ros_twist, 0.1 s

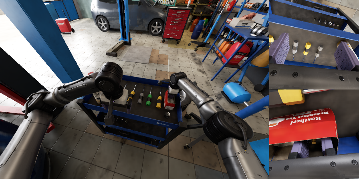R 712 -177 853, 0 0 -100, 100 -5 0, 26. L 430 128 1048, 0 0 -100, 0 100 0, 94. Camera 237 15 1403, 65 12 -75, 18 -98 0

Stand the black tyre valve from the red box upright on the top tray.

right_twist: {linear: {x: 0.000, y: 0.000, z: 0.000}, angular: {x: 0.00, y: 0.00, z: 0.00}}
right_gripper: {position: 0.026}
left_twist: {linear: {x: 0.000, y: 0.000, z: 0.000}, angular: {x: 0.00, y: 0.00, z: 0.00}}
left_gripper: {position: 0.094}
